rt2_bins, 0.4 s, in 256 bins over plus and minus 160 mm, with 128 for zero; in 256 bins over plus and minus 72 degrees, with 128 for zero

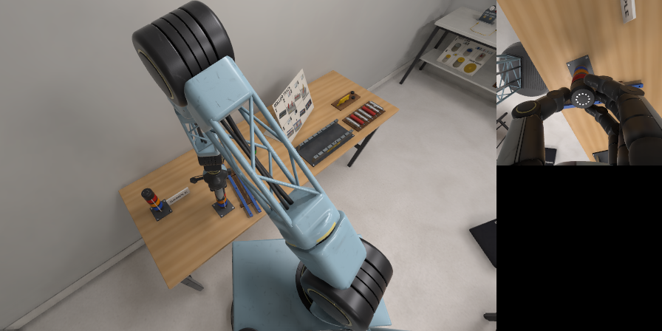R 487 305 988, 0 0 -100, 98 20 0, 43, tips 0 -27 175, 30 17 176, 0 38 178, -30 22 177. Base. Camera 10 200 1893, 56 -3 -83, -6 -100 0

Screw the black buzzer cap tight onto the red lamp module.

0 130 130 128 128 128 44 209 128 128 128 128 128 128 128 128 128 128 128 128 128 128 128
